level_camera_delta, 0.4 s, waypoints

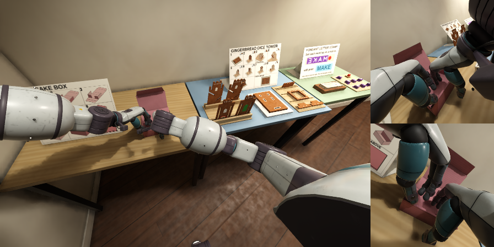R -140 605 482, -3 99 12, -23 -13 97, 81, tips 21 4 153, 30 105 155, 6 106 154. L -206 558 464, 29 95 11, -30 20 -93, 12, tips 21 -41 154, 30 -73 155, 6 -73 154. Base. Camera 642, 0 76 65, 100 0 0

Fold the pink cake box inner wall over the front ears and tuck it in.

R503456500500499500496t500504500i500499500m500500500 L485459485502499500503t499501500m500500500 B500500500
